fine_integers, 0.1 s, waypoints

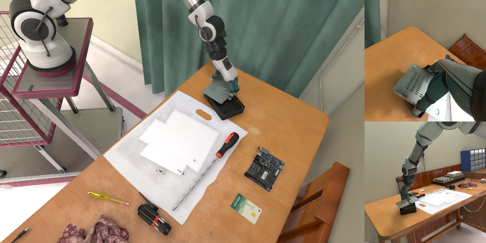R 938 -242 75, -8 9 -99, 67 -73 -12, 96, tips 15 -6 125, 21 108 123, 4 106 125, -12 107 122. Camera 666 -854 692, 11 58 -81, 99 -12 5
93810,-24178,7501,-28204,-10955,662,9600,1489,-649,12472,2099,10791,12336,392,10593,12505,-1235,10658,12179

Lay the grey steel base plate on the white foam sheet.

92190,-26016,7909,-28323,-11062,633,8276,1425,1136,12770,2080,9824,12648,412,10098,12617,-1227,10339,12273
